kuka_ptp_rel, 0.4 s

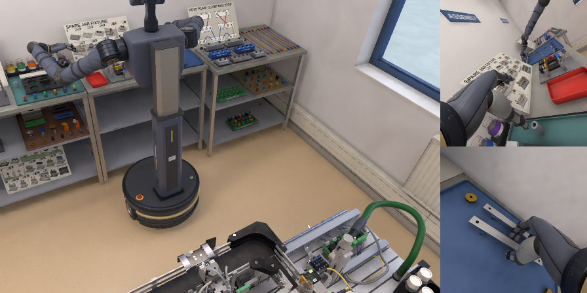R joints 81 41 -109 58 -103 31 -148, 709 -351 25, 0 0 -100, 100 -1 0, 29, tips 15 25 124, 24 69 125, 6 69 125, -10 41 66, -22 39 59. L joints 38 39 -6 63 102 -91 -76, 581 328 143, 15 -48 -86, -25 83 -50, 96, tips 15 12 123, 21 -106 124, 4 -106 125, -13 -107 122, -28 -104 102. Torso joints 732. Base. Camera -1597 701 1247, 61 -45 -65, -53 -84 8

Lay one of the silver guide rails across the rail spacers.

R: GRIP(16.5)
R: SET_thumb({thumb_x 0.4, thumb_y 6.4, thumb_z 0.0})
R: SET_index({index_x 0.0, index_y -6.8, index_z 0.0})
R: SET_middle({middle_x 0.0, middle_y -7.5, middle_z 0.1})
